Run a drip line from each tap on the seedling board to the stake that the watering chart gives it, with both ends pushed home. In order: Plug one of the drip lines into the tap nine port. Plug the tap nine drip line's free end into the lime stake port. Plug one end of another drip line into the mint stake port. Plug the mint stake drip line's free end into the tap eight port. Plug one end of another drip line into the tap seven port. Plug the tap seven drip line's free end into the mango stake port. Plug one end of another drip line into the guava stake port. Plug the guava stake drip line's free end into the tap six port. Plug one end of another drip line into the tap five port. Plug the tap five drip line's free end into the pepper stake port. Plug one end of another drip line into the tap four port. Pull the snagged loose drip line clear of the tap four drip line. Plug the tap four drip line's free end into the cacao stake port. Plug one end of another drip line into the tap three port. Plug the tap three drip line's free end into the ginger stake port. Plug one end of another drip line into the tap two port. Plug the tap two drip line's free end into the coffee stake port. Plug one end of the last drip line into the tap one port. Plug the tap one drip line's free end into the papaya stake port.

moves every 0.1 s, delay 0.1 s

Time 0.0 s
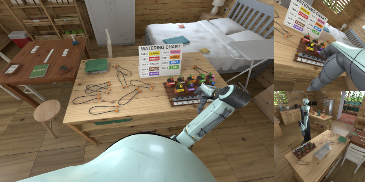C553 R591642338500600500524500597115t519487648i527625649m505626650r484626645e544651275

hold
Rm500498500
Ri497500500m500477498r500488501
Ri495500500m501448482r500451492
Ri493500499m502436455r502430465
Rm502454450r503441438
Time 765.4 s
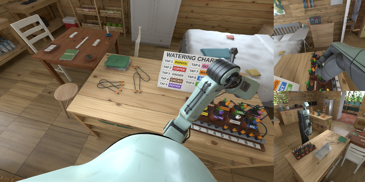C553 R617605334535576555584501445000t516544647i522569649m508554575r486552567e545642292

hold
hold
hold
hold
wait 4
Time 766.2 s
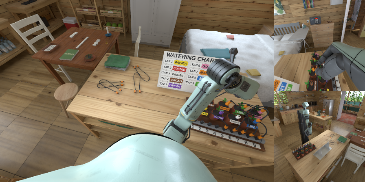C553 R617605334535576555584501445000t516544647i522569649m508554575r486552567e545642292

hold
hold
hold
hold
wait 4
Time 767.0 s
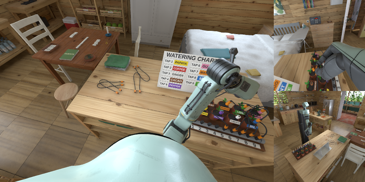C553 R617605334535576555584501445000t516544647i522569649m508554575r486552567e545642292

hold
hold
hold
hold
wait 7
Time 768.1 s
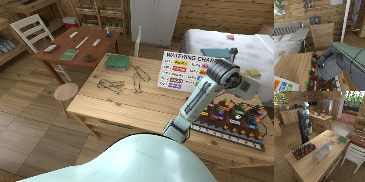C553 R617605334535576555584501445000t516544647i522569649m508554575r486552567e545642292

hold
hold
hold
hold
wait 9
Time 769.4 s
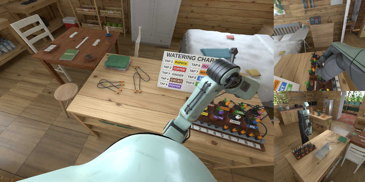C553 R617605334535576555584501445000t516544647i522569649m508554575r486552567e545642292

hold
hold
hold
hold
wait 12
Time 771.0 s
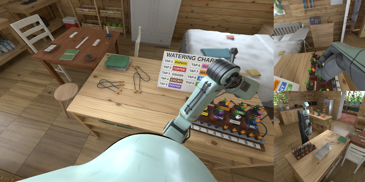C553 R617605334535576555584501445000t516544647i522569649m508554575r486552567e545642292

hold
R499494496
R497497496
R496502496
R494508498
R493514500
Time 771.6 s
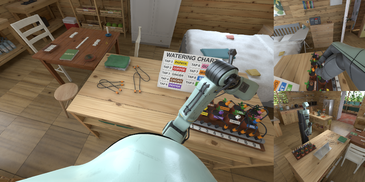C553 R616606334536575556584501445000t516544647i522569649m508554575r486552567e544643291

R492519502
R492520502
R492519500
R493518500
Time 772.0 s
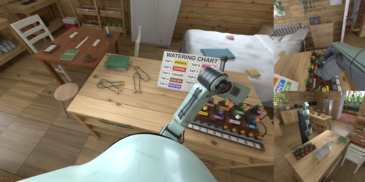C553 R613613334537574556584500445000t516544647i522569650m508554575r486552567e538649287

R494517501
R496512501
R498507501
R499503500
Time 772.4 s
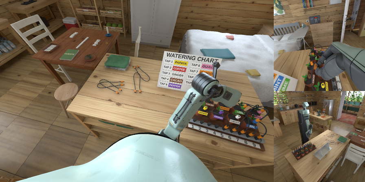C553 R611620334537574556584500445000t516544647i522569650m508554575r486552567e533653283

hold
R500500500
hold
R499500500
R497500500500498500500
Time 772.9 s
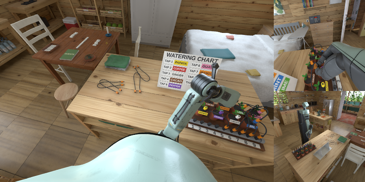C553 R610621335537574556584500445000t516544647i522569650m508554575r486552567e532653282

R495501500499497500500
R491503500499495501500
R488505501499493501500
R485506500498492501500
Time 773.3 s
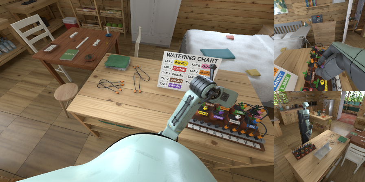C553 R607622335533575557587500450000t516544647i522569650m508554575r486552567e531654281

R483507500498490502500
R482507499498489502500
R483507498498490501500
R483508496498490501500
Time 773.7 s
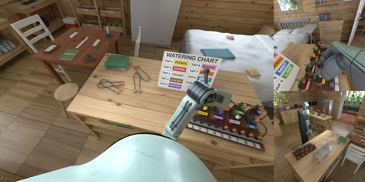C553 R599625335523578559593500464000t516544647i522569649m508554575r486552567e529657277

R484508494498490501500
R485507489498490501500
R487506485498491501500
R490505485498493500500
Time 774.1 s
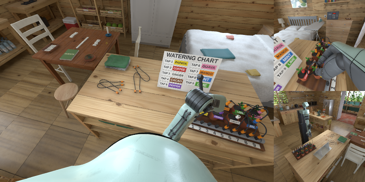C553 R592629331513580559598500478000t516544647i522569649m508554575r486552567e525660271

R492504487499495500500
R494503491499497501500
R496502494499497501500
R498501497
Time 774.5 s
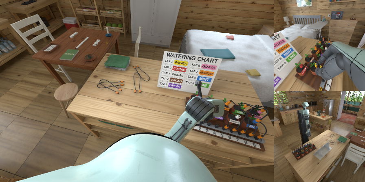C553 R589630326509581558599500485000t516544647i522569649m508554575r486552567e523662266

hold
hold
hold
R501498501
R502496501501501499500
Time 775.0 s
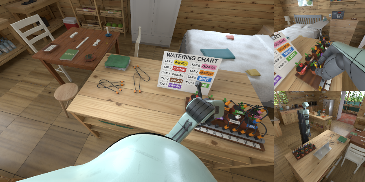C553 R588630326508581558599500486000t516544647i522569649m508554575r486552567e523662266

R503495501502501499500
R502495501
R502495501501501500500
R502495501502501500500
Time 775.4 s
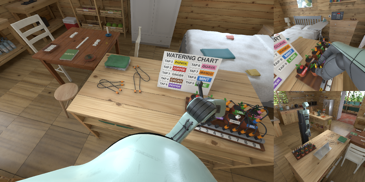C553 R589628326509580559599500485000t516544647i522569649m508554575r486552567e524662267

R502495501502501499500
R502495501
R501495501501500500500
R501495501502500500500
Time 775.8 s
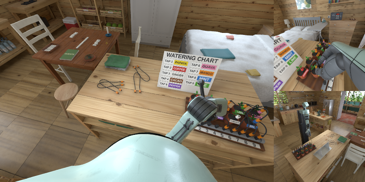C553 R590626327511578561599499483000t516544647i522569649m508554575r486552567e525661268

R502494501502501499500
R502495501502501499500
R502495501
R502495500501501500500
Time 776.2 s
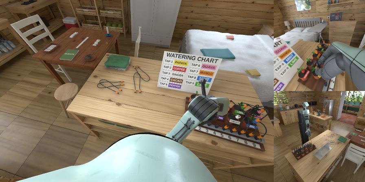C553 R591624327512577563598499483000t516544647i522569649m508554575r486552567e526661268

R502496500502501500500
R502496501502501499500
R502495501
R502495501501500500500
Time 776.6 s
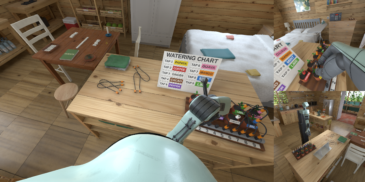C553 R592622327513575565598499481000t516544647i522569649m508554575r486552567e527660269

R502495501502501500500
R503495500
R502495500501501499500
R502495501502500499500
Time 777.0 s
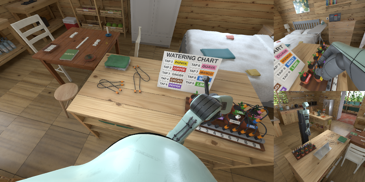C553 R593620328514574566598499480000t516544647i522569649m508554575r486552567e529659270

R502495501502500500500
R503495501501501500500
R502496501501501499500
R502495501502501499500
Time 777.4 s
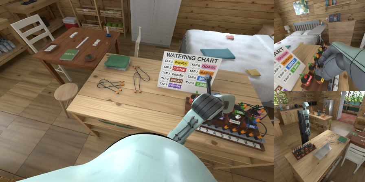C553 R594617328515572568598499479000t516544647i522569649m508554575r486552567e530658271

R502495501
R503495501501501500500
R503495500502501500500
R503496500
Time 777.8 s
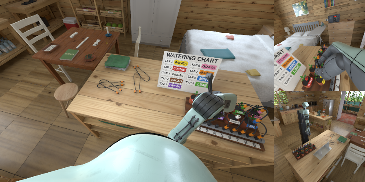C553 R595615329516571569598499478000t516544647i522569649m508554575r486552567e531658272

R502496500501500499500
R502495500502501499500
R502495501
R503495501501501500500
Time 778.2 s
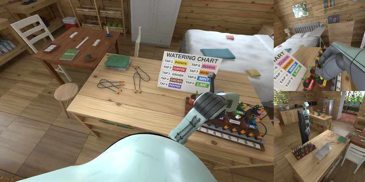C553 R596613329518569571597498477000t516544647i522569649m508554575r486552567e532657272

R503495500501501500500
R503495500502501500500
R502495500
R502495500501500499500
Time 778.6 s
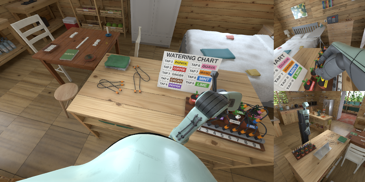C553 R598611329519567572597499476000t516544647i522569649m508554575r486552567e534656274

R502495501501501499500
R502495501502501500500
R502495500
R503495500501501499500
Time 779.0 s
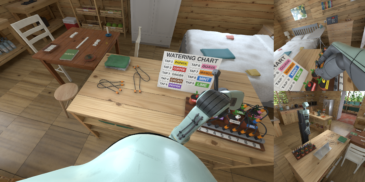C553 R599609329520565573597499475000t516544647i522569649m508554575r486552567e535656274

R503496500501501499500
R502496500502500500500
R502495500502500500500
R503495500501501499500
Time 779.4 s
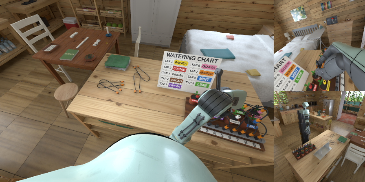C553 R600607329521564574597499474000t516544647i522569649m508554575r486552567e537655275

R503495500501501499500
R502495501502501500500
R502495501
R502495500501501500500
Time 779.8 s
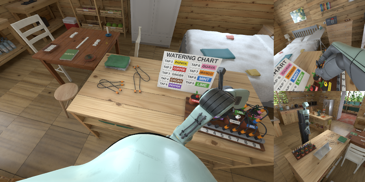C553 R601605330522562575596499473000t516544647i522569649m508554575r486552567e538654276

R503495500501501499500
R502495501502500499500
R502496501
R502496500501501500500
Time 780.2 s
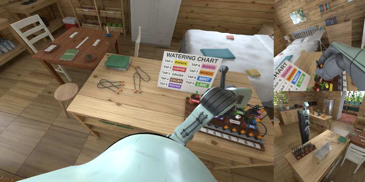C553 R602602330523560576596499472000t516544647i522569649m508554575r486552567e539653277

R503495500501501500500
R503495500502501500500
R502495500
R502495500
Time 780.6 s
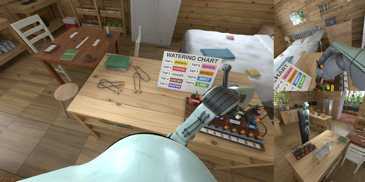C553 R604600330524559577596500471000t516544647i522569649m508554575r486552567e541652277

R502495500501501499500
R501496500
R500498501501500500500
hold
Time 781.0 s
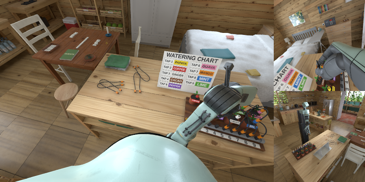C553 R604598330525558578595499470000t516544647i522569649m508554575r486552567e542651278

hold
hold
hold
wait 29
R504501499499501500500
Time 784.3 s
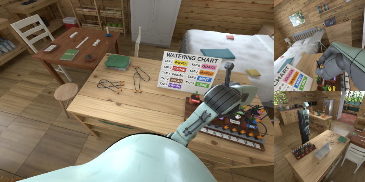C553 R604598330525557578595500470000t516544647i522569649m508554575r486552567e542651278

R507502498498501500500
R511503497497502500500
R515504496497503501500
R518504496496504501500
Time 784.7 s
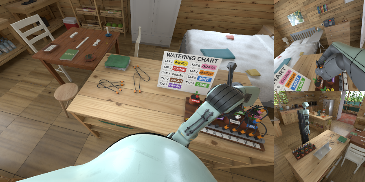C553 R608599329527560576595499468000t516544647i522569649m508554575r486552567e543651278

R521505495495504501500
R522506494494504501500
R522506494494504501500
R522507494494504501500
